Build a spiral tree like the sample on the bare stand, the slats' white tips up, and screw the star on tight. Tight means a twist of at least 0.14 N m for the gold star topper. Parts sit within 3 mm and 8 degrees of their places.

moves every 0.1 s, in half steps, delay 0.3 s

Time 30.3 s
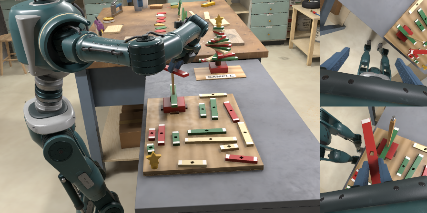C528 R505619549466582545580500560023e489573457 L468574620500600501545500411110e418550667

R495484519500512500500
hold
hold
hold
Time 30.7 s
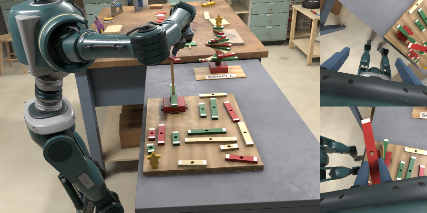C528 R502610562477582552592500540023e492568461 L468574620500600501545500411110e418550667

R514502518
R526506533
R524512531500498500500
R516516519
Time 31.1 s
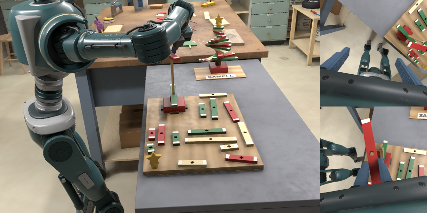C528 R502609562477582553592500539023e492568461 L468574620500600501545500411110e418550667

R507520508
R501526502
R500532500
R502540499
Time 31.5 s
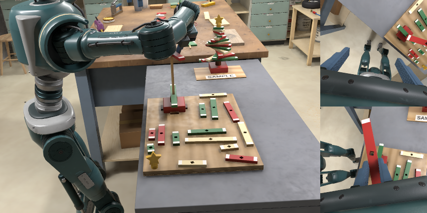C528 R507613568477582552591500540023e496568468 L468574620500600501545500411110e418550667

R502564499
R500586500
R500600500e506526509
R502602499
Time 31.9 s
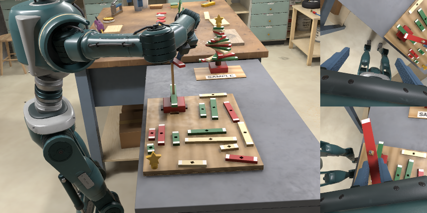C528 R507622568477582552591500540023e496572468 L468574620500600501545500411110e418550667

R502598499
R500592500
R500572500
R503548501
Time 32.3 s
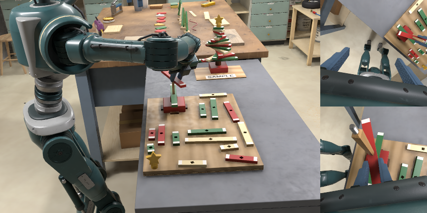C528 R507641568476582552591500541023e497577469 L468574620500600500545500411110e418551666

R503526501
R503510501499502498515
R503504501499502498513
hold
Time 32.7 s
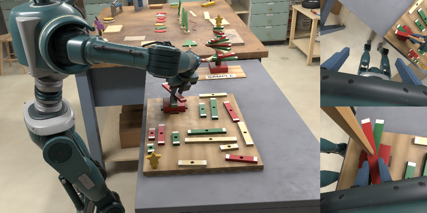C528 R507655568476582552591501541023e498583472 L468574620500600501545500411110e418550666

hold
hold
hold
hold
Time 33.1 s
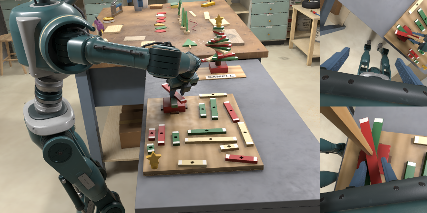C528 R507656568477582553592500540036e498584472 L469574620500600501545500411110e418550666

R504478490
R511460474500496500500
R523466456498486501500
R534484441497474499500
R542500433497468497500
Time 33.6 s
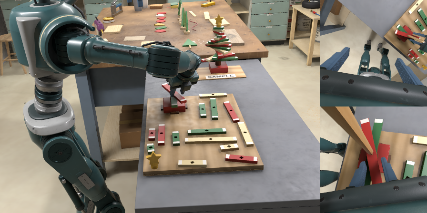C528 R508653566477582552591500541036e498583471 L469574620500600500545500411110e418550666

R542510433495466498500
R543514435495466498500
R543514435497464497500
R542516433496464495500e508500514
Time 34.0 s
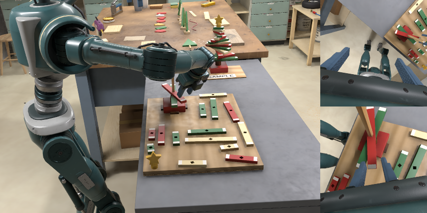C528 R516651552468584544580500560036e496583467 L468574620500600501545500411110e418550666

R542516433496464495500e509498516
R543514435498464494500e509502518
R545518434498464494500
R545520434498466494500
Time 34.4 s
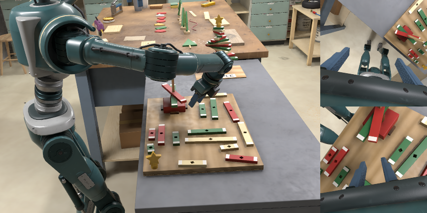C528 R525653539460586533564500577036e497584468 L468574620500600501545500411110e418550666

R543522435496466495500
R543524437498464494500
R543526437497464493500
R542528438497466493500
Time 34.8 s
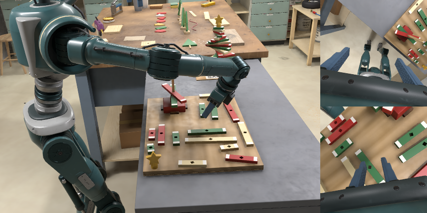C528 R535658523456588519539500592036e499586474 L468574620500600501545500411110e418551666

R539530441500468494500
R533526454500472496500
R524520469498480496500
R513510484498490496500
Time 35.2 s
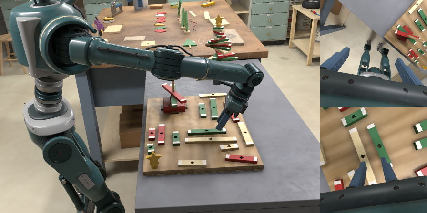C528 R544664509456590506514500599036e501589481 L468574620500600501545500411110e418551666

hold
hold
hold
R498520501
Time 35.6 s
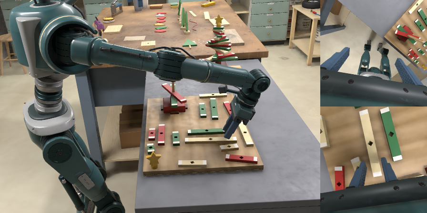C528 R547666505458591502505500600036e502591484 L468574620500600501545500411110e418551666

R498538501500498500500
R499534503
R501516502500500500480
hold
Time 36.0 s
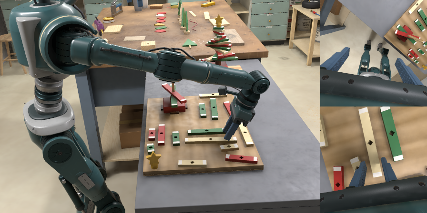C528 R547669505458591502505500600036e502592485 L468574620500600501545500411110e418551666

R500502500
hold
hold
hold
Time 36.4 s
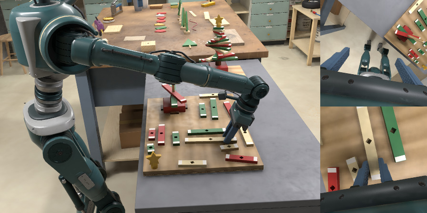C528 R547672505458591502504500600024e502595487 L468574620500600501545500411110e418551666

R500502500500500500490
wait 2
R500478500
R497452503500502500500
R485432521500508500500e497448460
R469426541500516500500e490448450
R460426555500522500500e486458450
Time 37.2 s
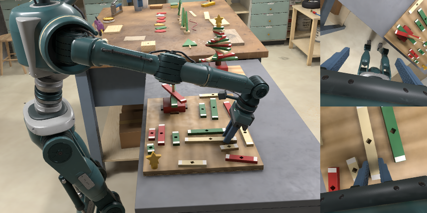C528 R547671505458591502504500600023e502594486 L469574620500600501545500411110e418551666

R455430564501526502500e485466458
R454430566501528502500e489468468
R454430568501528502500e491472478
R454430568501526502500e491472482
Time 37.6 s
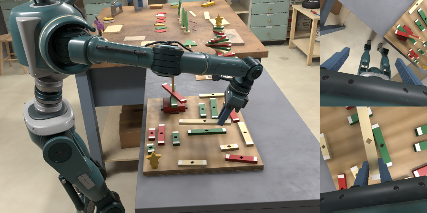C528 R541654515459591507517500598023e499582474 L468574620500600501545500411110e418550666

R454430568501526502500
R454430566499528503500
R454432566499528503500
R455432566500526500500
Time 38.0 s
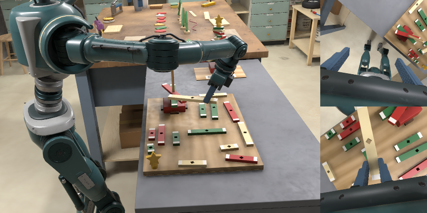C528 R532641528461591515534500594023e498577470 L468574620500600501545500411110e418550666

R455432566500526500500
R455430566501526502500
R458434562501526502500e501466513
R466448550500520500500
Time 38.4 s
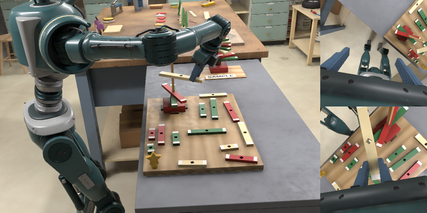C528 R521624544465591523555500584023e497571470 L468574620500600501545500411110e418550666

R476464536500514500500
R488480518
R498494505
hold
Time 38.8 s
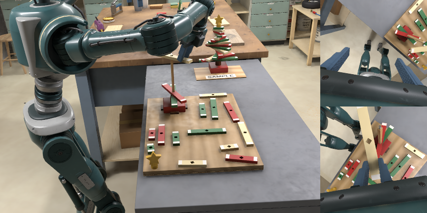C528 R513611556469591528568500573023e497565472 L468574620500600501545500411110e418551666

hold
R506502519500502500500
R509506537
R508510536
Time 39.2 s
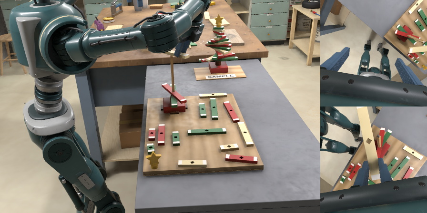C528 R512610557470591529569500572023e497565473 L468574620500600501545500411110e418551666

R507516523
R504520509
R501524502
R500528500
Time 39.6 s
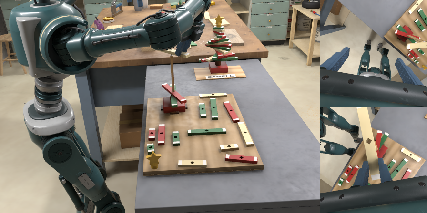C528 R513611564470591529570500571023e500565479 L469574620500600500545500411110e418551666

R500536500
R500558500
R500580500500502500500
R502594499e505532502
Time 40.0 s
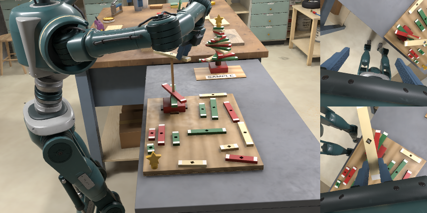C528 R514617564470591529570500572023e500568479 L468574620500600501545500411110e418551666

R502598499e505530507
R500596500
R500588500
R501566502
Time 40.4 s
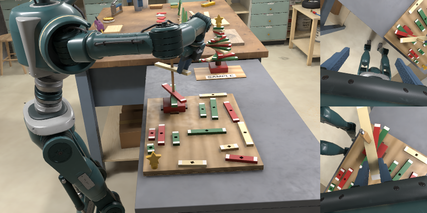C528 R513634564470591529570500571023e501574480 L468574620500600501545500411110e418550666

R501546502
R503524501
R503510501500500500515
R500502500500502500513
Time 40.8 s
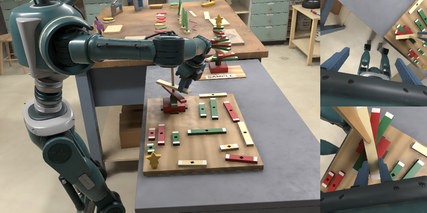C528 R513650564470591529570500571023e502580481 L468574620500600501545500411110e418551666

hold
hold
R500498500
hold
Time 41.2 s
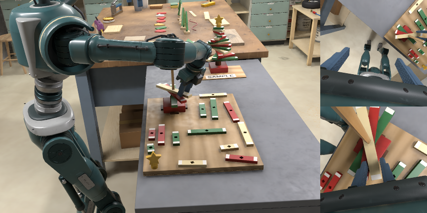C528 R514654564469590530570500571035e502581482 L468574620500600501545500411110e418551666

hold
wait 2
R507476495
R517456489500504500500
R536456488503514501500
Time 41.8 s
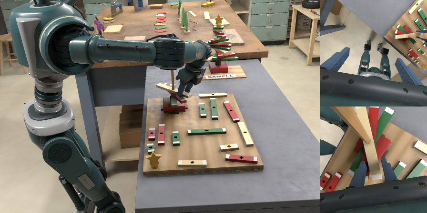C528 R514653564470591530571500571036e502581481 L468574620500600501545500411110e418551666

R548472491503526503500
R554490495506534504500
R551508499506536504500
R547522498506536504500e497506493
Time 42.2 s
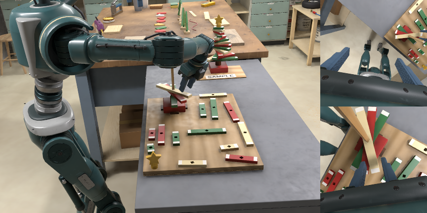C528 R519646562472590533575500566036e501579478 L468574620500600501545500411110e418551666

R542528498506536504500
R540532499507536501500
R539538499507536501500
R536542498507538501500
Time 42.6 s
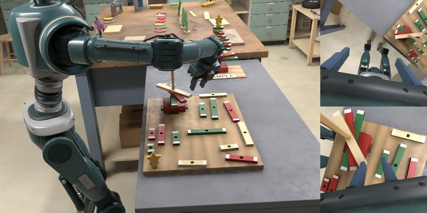C528 R528647562478588542589500546036e501580477 L468574620500600501545500411110e418551666

R534546499507536501500
R534546499506536500500
R532544500506534500500
R525536498504528500500
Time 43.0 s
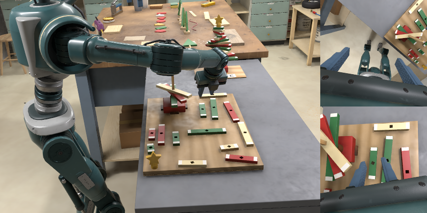C528 R537655562489585551598500521036e500584476 L468574620500600501545500411110e418550666

R518526497504520498500
R510514498
hold
R501500502500502500500
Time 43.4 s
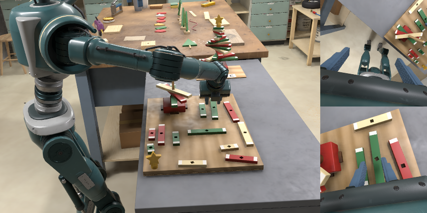C528 R543664561501583556600501496036e500588476 L468574620500600501545500411110e418550666

hold
R498500501500500500500
R498502501
R499518498500498500500
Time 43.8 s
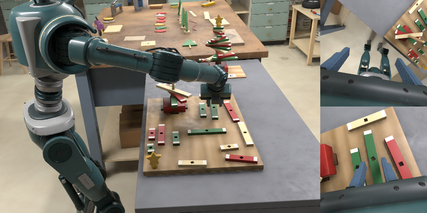C528 R545666561505582557600500491036e500589476 L468574620500600501545500411110e418550666

R499532498
R500526500500498500500
R502512499500498500480
R500504500
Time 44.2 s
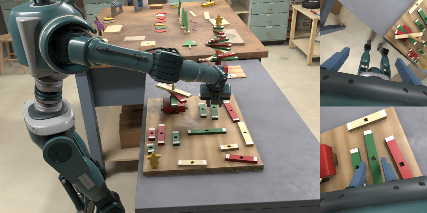C528 R544668561505582557600500492036e500590476 L468574620500600501545500411110e418550666

R500504500
hold
hold
R498478501
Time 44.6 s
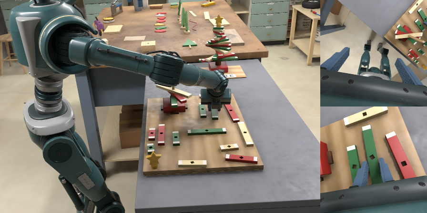C528 R544671561504582557600500493024e500592477 L468574620500600501545500411110e418550666

R496452502500498500490
R488426503500488500500
R474410504500478500500e497458482
R464404506500470500500e495456483
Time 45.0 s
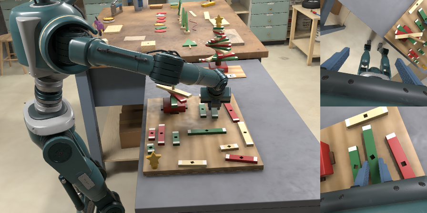C528 R544666561504582557600500494023e500590476 L469574620500600501545500411110e418550666

R459402506500466500500e497462486
R457402507501464502500e498468494
R457402507501462502500
R458400508501462502500
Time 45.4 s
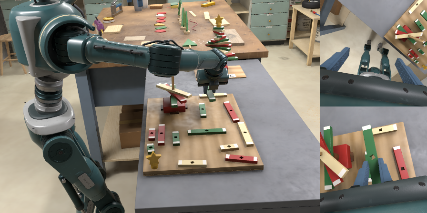C528 R537646562493582557599499514023e499581472 L468574620500600501545500411110e418550666

R458404508500462500500
R459410506500462500500
R461420505501462502500
R463432504501462502500
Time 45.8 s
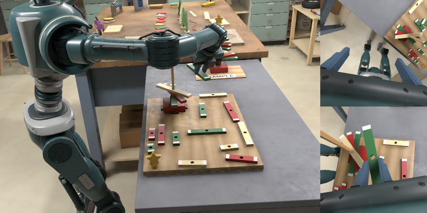C528 R528625564477582552592500540023e499575473 L468574620500600501545500411110e418551666

R465444504500464500500e508476525
R465456504500464500500e505476522
R467470503500464500500
R468482502500464500500
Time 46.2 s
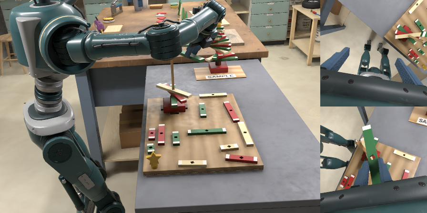C528 R520610565464582544577500564023e500570477 L469574620500600501545500411110e418550666

R470492501501464502500
R472506501501464502500
R477514501500466500500
R481516501500472500500
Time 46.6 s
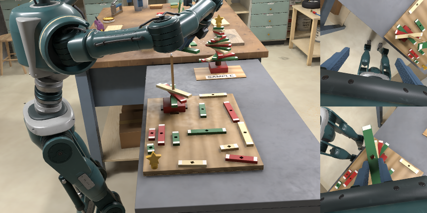C528 R513606565453582533557500582023e501568482 L468574620500600501545500411110e418551666

R487514501500480500500
R493508499500490500500
hold
R500500500
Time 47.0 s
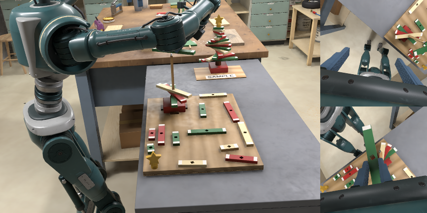C528 R509609565447582522538500592023e503569486 L468574620500600501545500411110e418551666

hold
R500502504
R497502519
R495504535
R495510535500498500500
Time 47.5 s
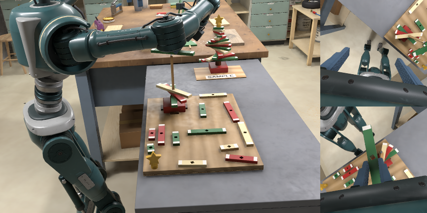C528 R509609565447582521537500593023e503569487 L468574620500600501545500411110e418551666

R497516525
R498520512
R499524503
R500526500
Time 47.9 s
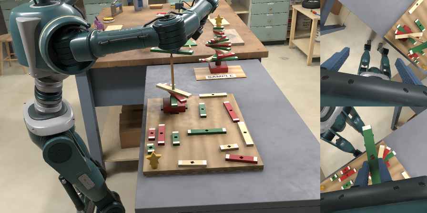C528 R508611571446582521536500593023e504570492 L468574620500600501545500411110e418551666

R500532500e501508497
R500550500e502516499
R500572500e502528499
R500588500e503538501
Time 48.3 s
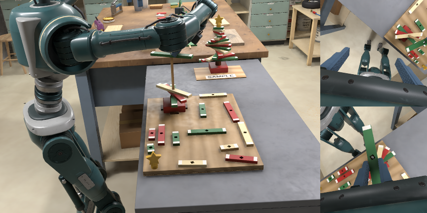C528 R507616572447582521536500593023e505572492 L468574620500600501545500411110e418550666

R500592500e503534503
R500592500
R500584500500502500500
R501564502
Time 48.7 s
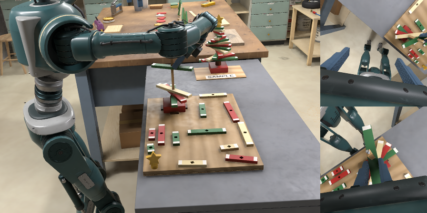C528 R507629572446582521536500593023e505577493 L469574620500600501545500411110e418550666

R501544502
R501522502
R500508500499500498514
R501504502499500498513
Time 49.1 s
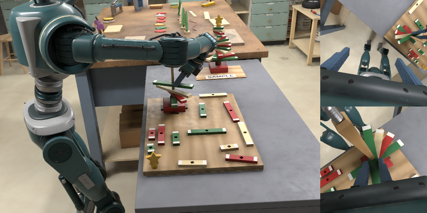C528 R507647572446582521537500593023e505585494 L469574620500600501545500411110e418550666

R501502502
R500498500
hold
hold
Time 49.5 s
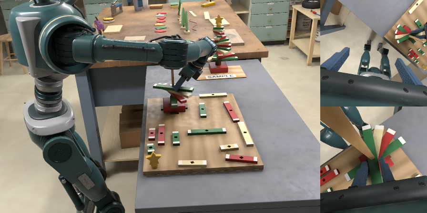C528 R507650572447582521537500593036e505586495 L468574620500600501545500411110e418550666

hold
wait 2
R511480495
R524462490500504500500
R542458485502514499500
